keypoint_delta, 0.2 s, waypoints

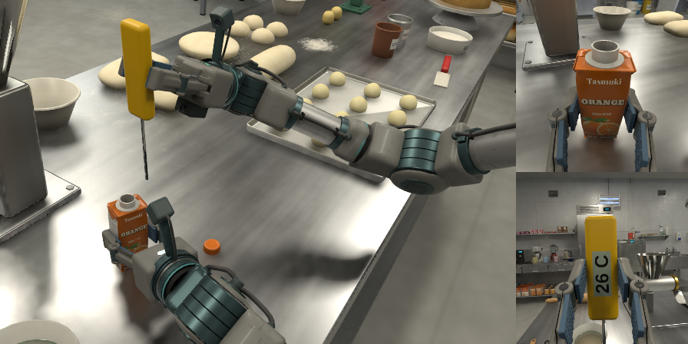R -108 258 561, -55 -39 -74, -81 0 59, 35. L -132 504 546, -60 21 77, 79 0 61, 46. Camera 558, 6 57 82, 99 -11 0

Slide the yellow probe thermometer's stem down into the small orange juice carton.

R478519491494488511512488498 L501500500493500495506499505
